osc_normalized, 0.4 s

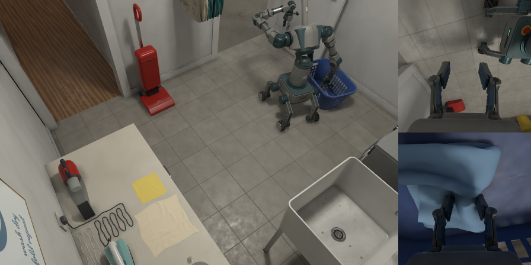R 77 -467 27, 0 0 -100, -97 23 0, 44. L 433 -23 737, -1 -1 -100, -100 0 1, 54. Base. Camera -1664 1550 2310, 57 -19 -80, -31 -95 0

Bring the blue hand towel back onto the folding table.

[0.070, -0.017, 0.002, 0.003, -0.002, 0.002, 0.49, 0.000, 0.000, 0.000, 0.000, 0.000, 0.000, -0.13, 0.000, 0.000, 0.000]
